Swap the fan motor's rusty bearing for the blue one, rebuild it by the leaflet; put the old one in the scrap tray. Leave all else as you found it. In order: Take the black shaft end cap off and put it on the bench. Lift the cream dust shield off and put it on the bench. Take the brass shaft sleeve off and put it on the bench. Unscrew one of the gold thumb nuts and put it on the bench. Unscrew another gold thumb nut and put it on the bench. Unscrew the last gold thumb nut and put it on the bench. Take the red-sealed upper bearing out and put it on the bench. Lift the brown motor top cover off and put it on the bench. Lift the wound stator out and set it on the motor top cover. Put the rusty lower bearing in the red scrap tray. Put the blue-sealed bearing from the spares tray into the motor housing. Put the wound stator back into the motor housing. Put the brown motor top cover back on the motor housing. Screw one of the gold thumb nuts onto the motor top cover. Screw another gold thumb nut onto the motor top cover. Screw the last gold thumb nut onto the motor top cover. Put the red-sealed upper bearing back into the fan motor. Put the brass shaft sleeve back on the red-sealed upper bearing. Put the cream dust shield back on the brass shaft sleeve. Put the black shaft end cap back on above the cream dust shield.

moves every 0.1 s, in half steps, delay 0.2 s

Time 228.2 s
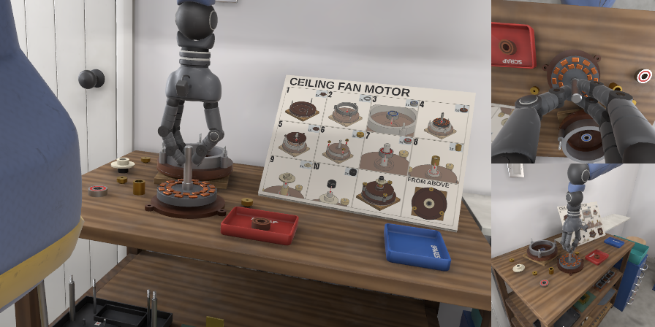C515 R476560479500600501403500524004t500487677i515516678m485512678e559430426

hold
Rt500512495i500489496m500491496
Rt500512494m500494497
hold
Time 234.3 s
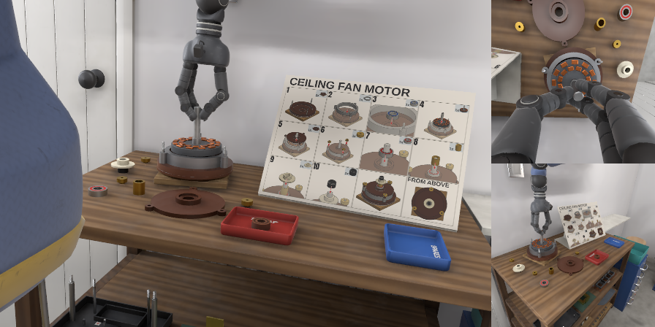C515 R475547528494600495403496524000t500490675i515513679m485502676e535428442

R499502498
R499500498
R498500497
R496502498
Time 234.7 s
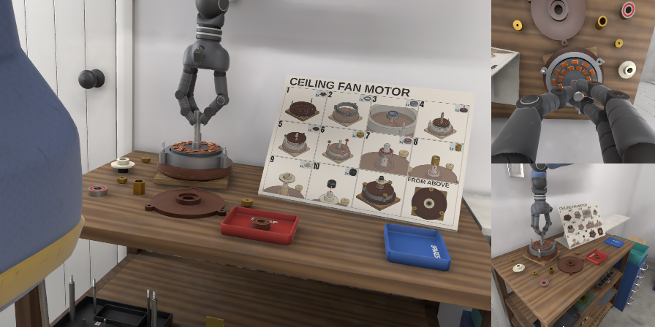C515 R475549528495600495403496524000t500490675i515513679m485502676e535429443

R497490499
hold
hold
hold
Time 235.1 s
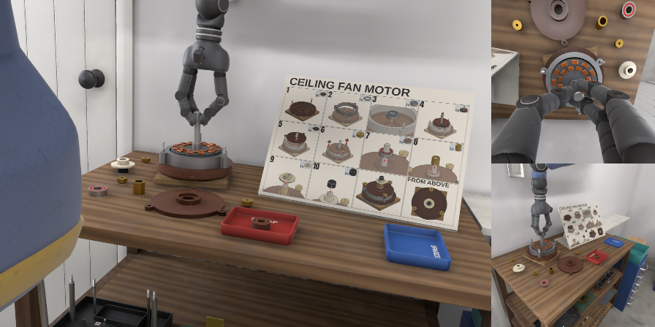C515 R475549528494600495403496523000t500490675i515513679m485502676e535430443

hold
hold
R498486497
R496484498
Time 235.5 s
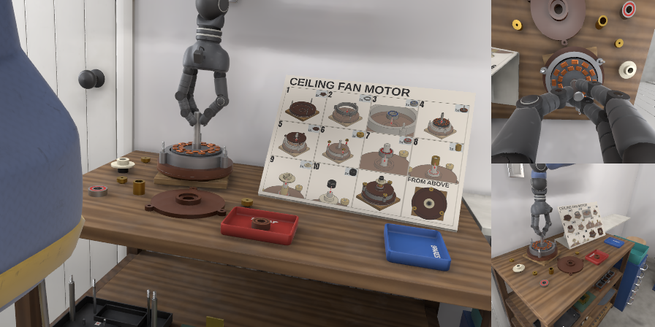C515 R475549528494600495403496523000t500490675i515513679m485502676e535430443

R497486499
hold
hold
hold
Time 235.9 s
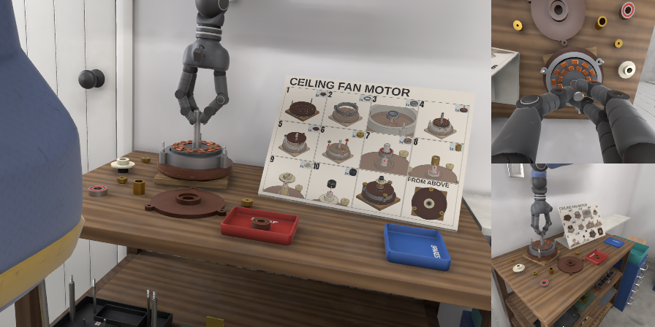C515 R475548528494600495403496524000t500490675i515513679m485502676e535429442

hold
hold
hold
R496490498
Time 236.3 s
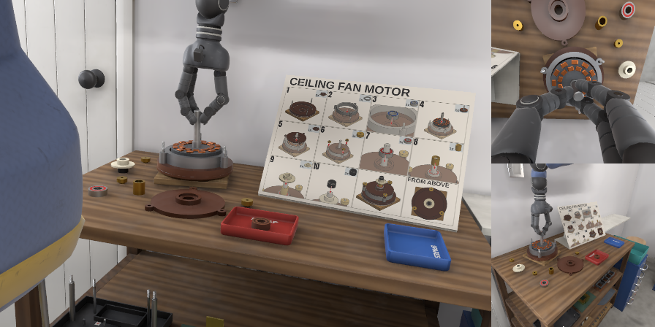C515 R475549528495600495403496524000t500490675i515513679m485502676e535429443

R493494497
R493496497
R493500497
R496500498
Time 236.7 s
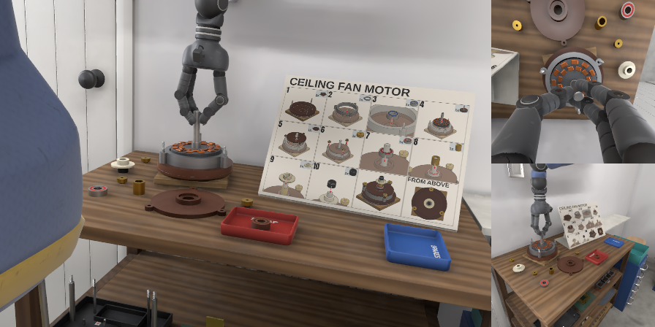C515 R475549528495600495403496524000t500490675i515513679m485502676e535430443

R497500499
R497500499
R498500497
R498498497
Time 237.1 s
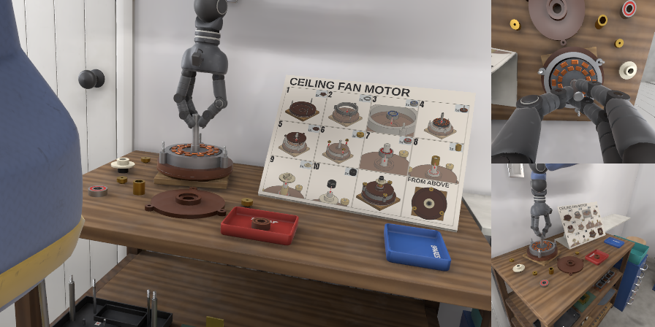C515 R474551528495600495403496524000t500490675i515513679m485502676e535431443

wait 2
R497500499t500514493i500485493m500494497
Rt500502498i500495497m500505500
R496498498499500498500t500489501i500507499m500517502
Rt500484501i500511499m500521502
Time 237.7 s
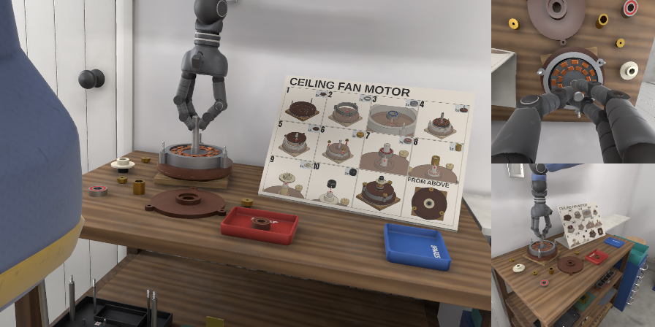C515 R474552528494600495403496524000t500490675i515513679m485502676e535432443

R497498499t500484502i500511499m500523503
R499498498t500492501i500506499m500521503
Ri500503499m500517503
Ri500501500m500509502
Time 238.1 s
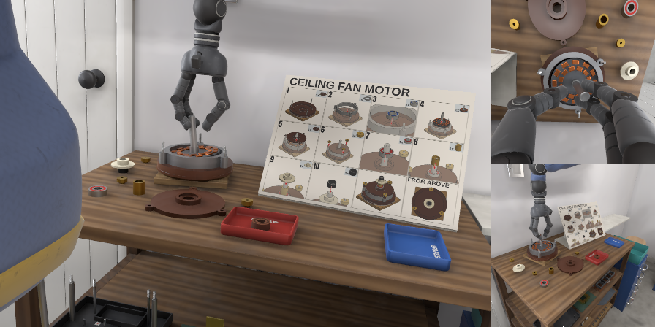C515 R474552528495600495403496524025t500475676i515526678m485520676e535432444

R497486499i500498500m500498500
R497466499m500493500
R498448497505500497500
R497440495509500492500e493456488
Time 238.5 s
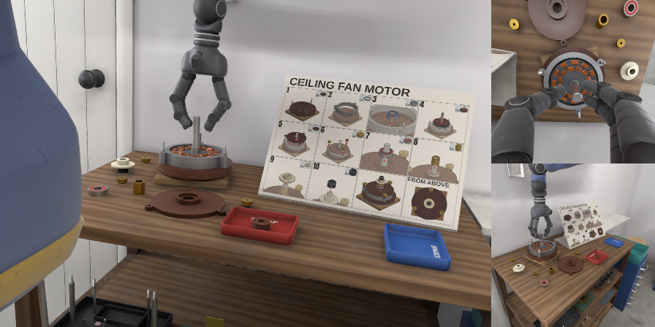C515 R474551528495600495403496524032t500474677i515527678m485531679e535431444

R496450498508500490500e486460492
R496476500e489490502
hold
hold
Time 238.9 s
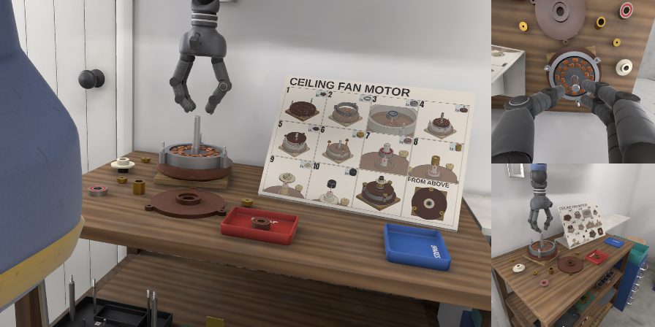C515 R474540527500600500403500524028t500474677i515525678m485525679e534422441

hold
hold
R495494496502500499500
hold
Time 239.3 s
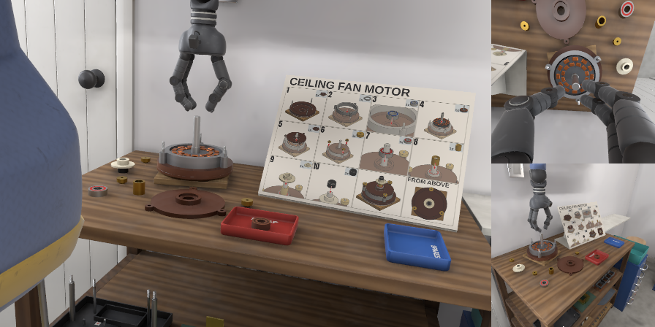C515 R475540528500600500403500524028t500474677i515525678m485525679e534423441

hold
hold
Rt500497502i500503502m500503501
Rt500481505i500519505m500519504
Rt500461506i500539505m500541505
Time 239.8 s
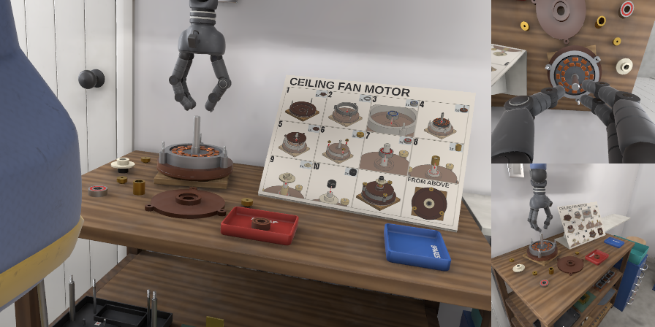C515 R474540527500600501403500524028t500474677i515525678m485525679e534422441

Rt500445500i500556500m500556500
Rt500453495i500543496m500543496
Ri500529494m500528494
Rt500488496
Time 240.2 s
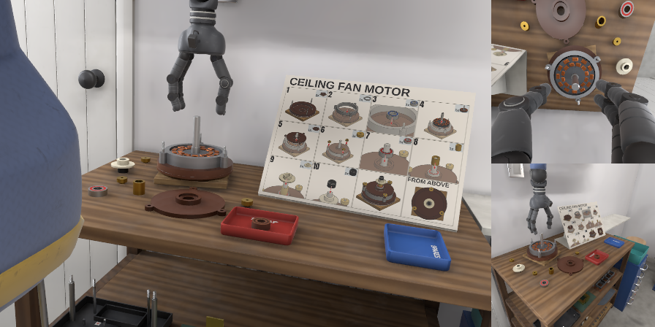C515 R474540527500600501403500524122t500427682i515571683m485572683e534422441

hold
Rt500498499
R498496485t500508500i500492500m500492500
R499494463t500512500i500488500m500489500
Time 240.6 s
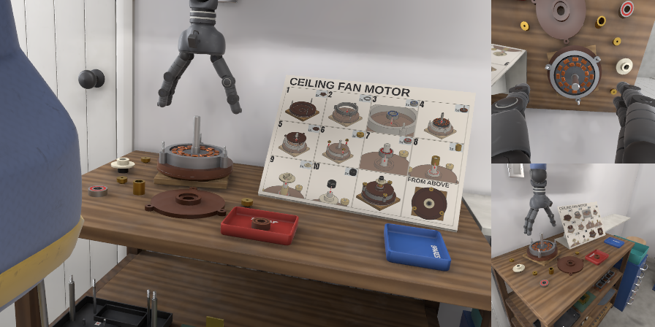C515 R474540527500600501403500524152t500408677i515590678m485590679e534422441

R500490437t500511499i500489499m500490499
R501488416t500508499i500490499m500491499e548488467
R500490409t500506499i500489499m500490499
R499496417t500506500i500488500m500489500
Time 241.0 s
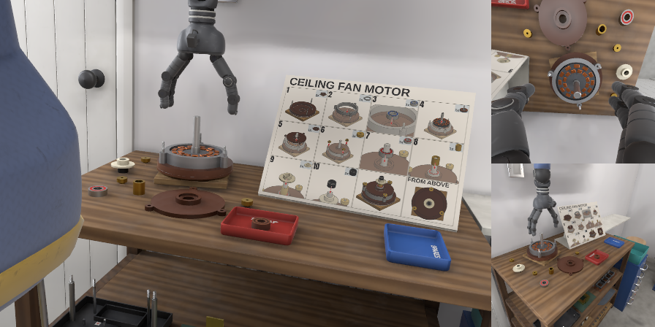C515 R475539520500600501403500524137t500419677i515578678m485579679e540421437

R498516427t500506500i500487500m500488500
R497544437t500507500i500487500m500488500
R497566441t500508500i500487500m500488500e526536496
R502574441t500508500i500487500m500488500e526540496
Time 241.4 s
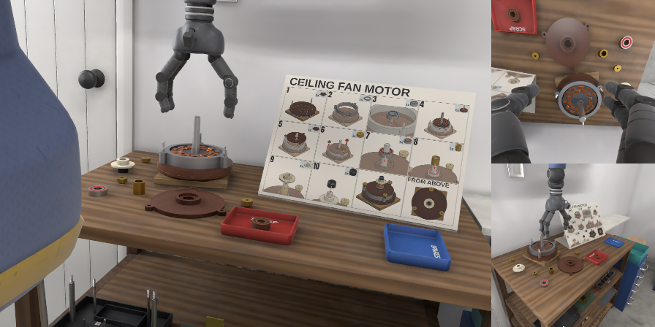C515 R475541500500600501403500523113t500428677i515562678m485564678e551422430

R502574441t500509500i500487496m500488500e528546497
R499578440t500509500i500488491m500488495e526552501
R499572447t500510500i500487485m500488490e522548501
R499564456t500510500i500495493m500488485e517544501
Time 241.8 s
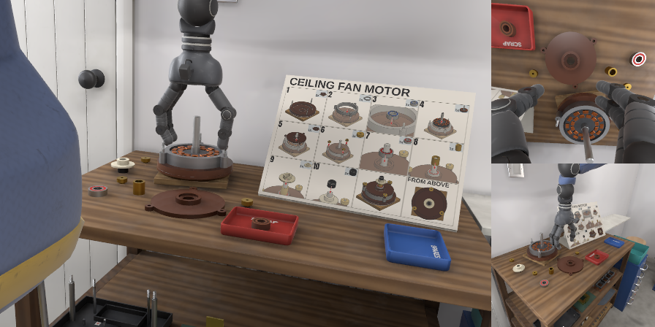C515 R475556489500600501403500523091t500437677i515548677m485552678e556428429

R499546470t500510499i500496493m500496492
R498528480t500512492i500499497m500497494
R498510489t500512487
Rt500510490m500499500
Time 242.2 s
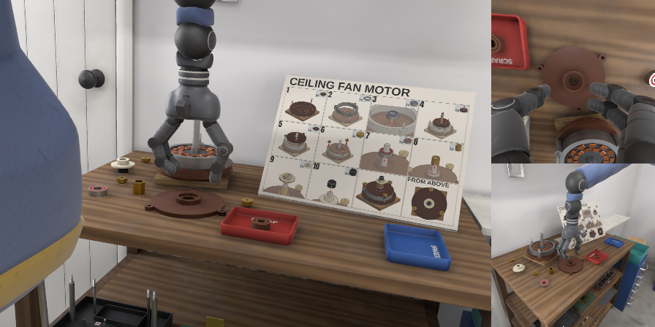C515 R476570479500600501403500524065t500449677i515537665m485537665e559437430

Rt500507500i500496499m500495498
Rt500500499i500500499m500500499
R497498499t500501496i500499500m500500499
Rt500504496i500497499m500497499
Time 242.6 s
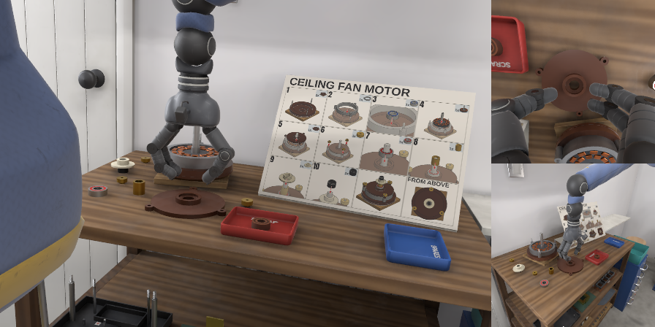C515 R476572478500600501403500524050t500463666i515535662m485535663e559438430

Rt500499498i500501501m500501500
Rt500499497i500502500
Rt500498498
hold
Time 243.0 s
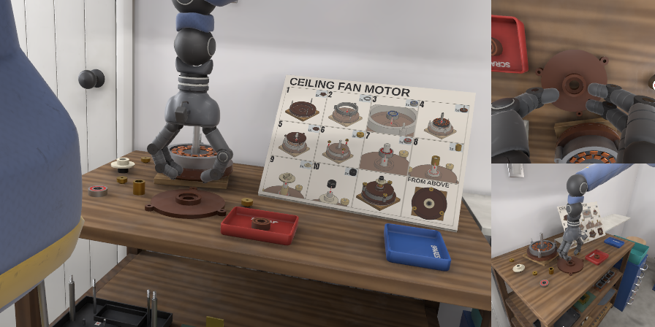C515 R476572478500600501403500524047t500464663i515533662m485533662e559438430

hold
hold
hold
R498498501
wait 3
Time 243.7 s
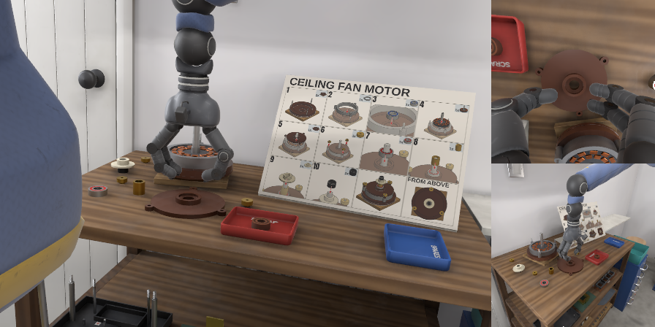C515 R476572479500600501403500524050t500463661i515536662m485535662e559438430

R496522500
R495544503
R497546502
R497536499e498526508
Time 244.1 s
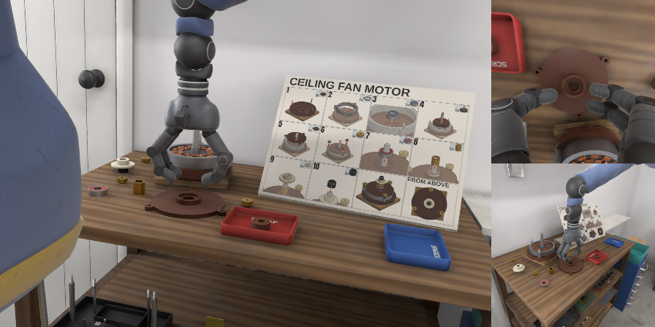C515 R476577479500600500403500524050t500463661i515536662m485535662e559442431

R497524499e497516507
R499512498
hold
hold
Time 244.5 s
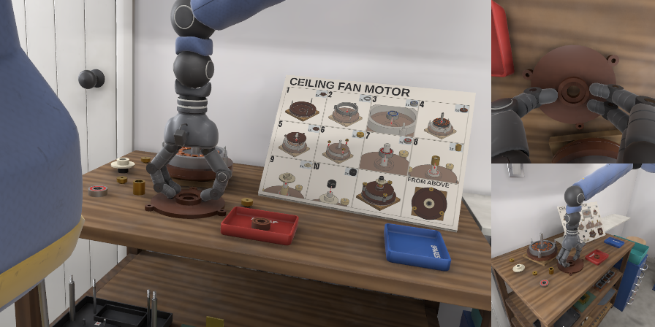C515 R476583479500600500403500523050t500463661i515536662m485535662e558445433

R497498499
Rt500505498i500495499m500496499
hold
R496498498m500496498
Rt500498500i500502500m500497499
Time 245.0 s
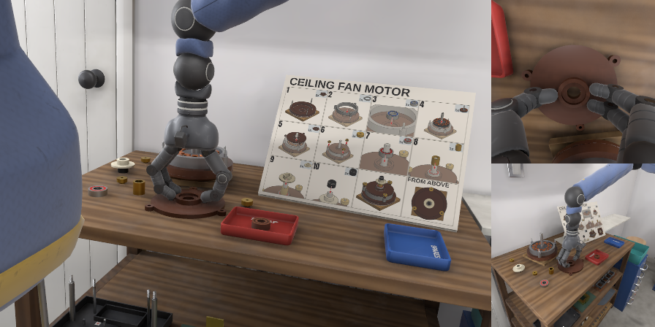C515 R476584479500600501403500524046t500465660i515534661m485534661e558446433

Rm500494499
Rt500500499i500501500m500498500
Rt500506498i500496499m500496498
Rt500511496i500492497m500494497
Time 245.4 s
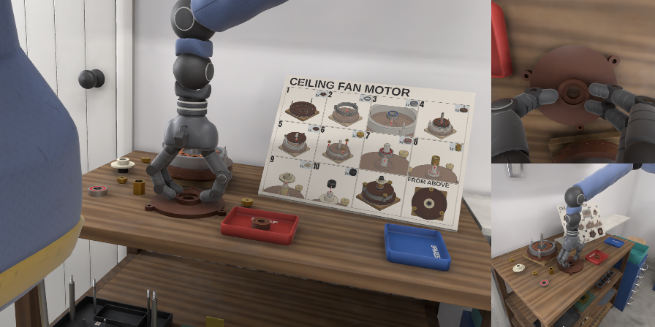C515 R475584479500600501403500523046t500464660i515535661m485530660e558446433

Rt500511496i500491497m500492496
Rt500512495i500491496m500488496
Rt500512496
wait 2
R497496499
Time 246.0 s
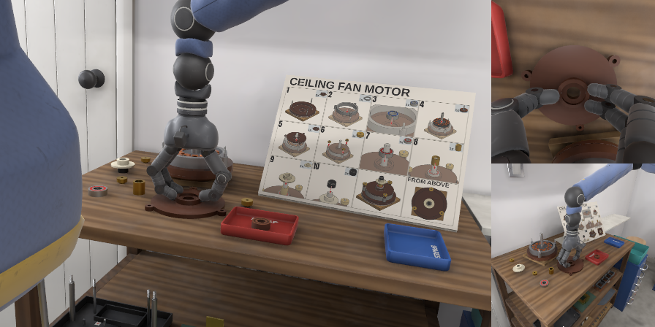C515 R476584479500600501403500524042t500466659i515532660m485530660e558446433

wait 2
R499476498
R498450501
R500422507e504454484
R499402514e499440482
R496394525e495440484
